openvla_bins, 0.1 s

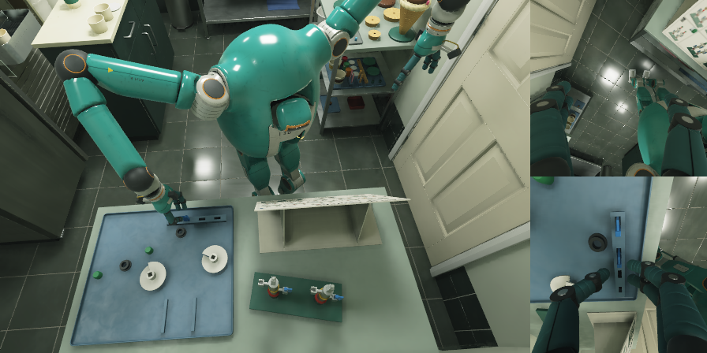R -287 122 927, 21 49 84, -7 -85 52, 24, tips 0 -21 145, 12 20 147, -12 20 147. L 453 -307 842, 3 52 86, -83 49 -26, 126, tips 0 75 145, 12 -74 147, -12 -74 147. Base. Camera 939, -3 -51 -86

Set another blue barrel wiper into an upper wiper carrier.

128 129 129 128 128 128 48 128 128 128 128 128 128 128 128 128 128 128 128 128 128 128 255 128 128 128 128 128 128 128 128 128 128 128 128
